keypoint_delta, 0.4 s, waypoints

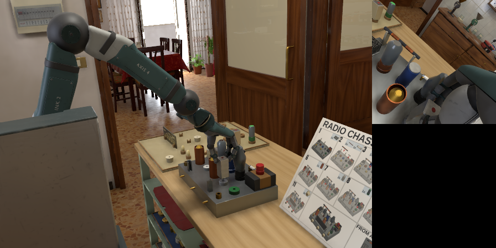R 78 459 1004, -1 100 2, 93 1 36, 24, tips 14 27 124, 21 65 126, 4 67 125. Base. Camera 1422, -3 32 95, 100 8 0

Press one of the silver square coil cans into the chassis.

R500506500513500505486500495t503526491i499480493m500493498
